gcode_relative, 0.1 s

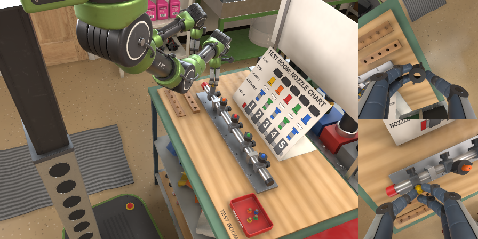R 613 123 1002, -6 -14 -99, -43 -89 15, 2, tips 0 -10 145, 12 15 148, -12 5 144. L 636 322 1044, 1 0 -100, 64 77 0, 22, tips 0 20 144, 12 -20 146, -12 -19 146. Base. Camera -94 -806 1904, 36 61 -70, 88 -48 3

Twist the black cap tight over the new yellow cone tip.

T1 G91 G1 X-0.1 Y-0.2 Z5.3 A0.0 B0.0 C0.0 S14.4
T1 M100 (thumb) 0.0 -4.6 -0.1
T1 M100 (index) 0.0 3.8 -0.5
T1 M100 (middle) 0.0 5.0 1.0
T2 G91 G1 X0.0 Y0.0 Z0.0 A0.0 B0.0 C0.0 S7.2
